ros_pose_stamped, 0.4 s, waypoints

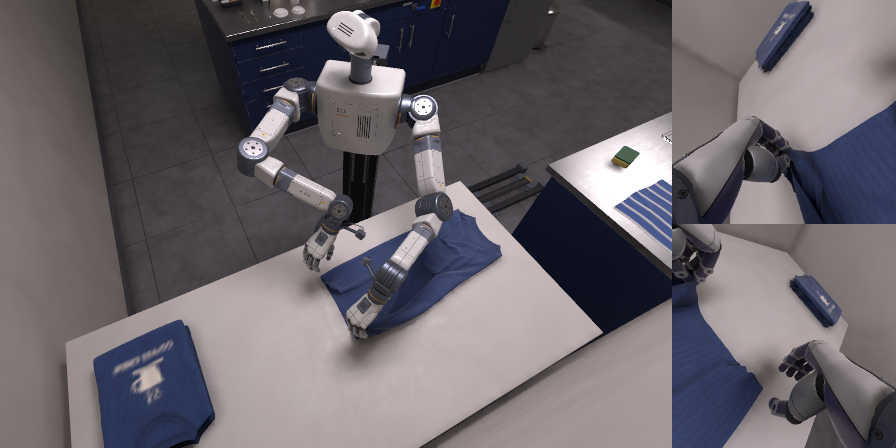R 569 -8 103, 0 0 -100, 87 -50 0, 41, tips 15 19 124, 21 75 125, 4 75 125, -13 76 122, -28 78 109. L 750 159 87, 14 12 -98, -69 72 -1, 0, tips 17 -52 120, 23 -59 127, 5 -51 124, -13 -50 122, -27 -51 109. Base. Camera 1158 184 1183, -57 -14 -81, -24 97 0
right_pose: {position: {x: 0.5690, y: -0.0078, z: 0.1025}, orientation: {x: 0.866, y: 0.499, z: -0.001, w: 0.001}}
right_gripper: {position: 0.0410}
right_thumb: {thumb_x: 0.0146, thumb_y: 0.0189, thumb_z: 0.1241}
right_index: {index_x: 0.0212, index_y: 0.0748, index_z: 0.1254}
right_middle: {middle_x: 0.0037, middle_y: 0.0750, middle_z: 0.1254}
right_ring: {ring_x: -0.0128, ring_y: 0.0758, ring_z: 0.1218}
right_little: {little_x: -0.0278, little_y: 0.0775, little_z: 0.1094}
left_pose: {position: {x: 0.7504, y: 0.1586, z: 0.0867}, orientation: {x: -0.372, y: 0.923, z: 0.031, w: 0.091}}
left_gripper: {position: 0.0000}
left_thumb: {thumb_x: 0.0174, thumb_y: -0.0517, thumb_z: 0.1197}
left_index: {index_x: 0.0227, index_y: -0.0592, index_z: 0.1267}
left_middle: {middle_x: 0.0045, middle_y: -0.0509, middle_z: 0.1238}
left_ring: {ring_x: -0.0129, ring_y: -0.0498, ring_z: 0.1220}
left_little: {little_x: -0.0271, little_y: -0.0510, little_z: 0.1093}
base: {forward: 0.0000, left: 0.0000, turn_left: 0.000}

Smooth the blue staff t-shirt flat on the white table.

right_pose: {position: {x: 0.5690, y: -0.0077, z: 0.1025}, orientation: {x: 0.866, y: 0.499, z: -0.001, w: 0.001}}
right_thumb: {thumb_x: 0.0148, thumb_y: 0.0187, thumb_z: 0.1241}
right_index: {index_x: 0.0211, index_y: 0.0745, index_z: 0.1254}
right_middle: {middle_x: 0.0037, middle_y: 0.0751, middle_z: 0.1254}
right_ring: {ring_x: -0.0127, ring_y: 0.0755, ring_z: 0.1211}
right_little: {little_x: -0.0278, little_y: 0.0769, little_z: 0.1094}
left_pose: {position: {x: 0.7201, y: 0.1292, z: 0.0712}, orientation: {x: -0.314, y: 0.949, z: 0.016, w: 0.036}}
left_thumb: {thumb_x: 0.0166, thumb_y: -0.0566, thumb_z: 0.1178}
left_index: {index_x: 0.0206, index_y: -0.0454, index_z: 0.1216}
left_middle: {middle_x: 0.0044, middle_y: -0.0492, middle_z: 0.1230}
left_ring: {ring_x: -0.0129, ring_y: -0.0502, ring_z: 0.1221}
base: {forward: 0.0000, left: 0.0000, turn_left: 0.001}
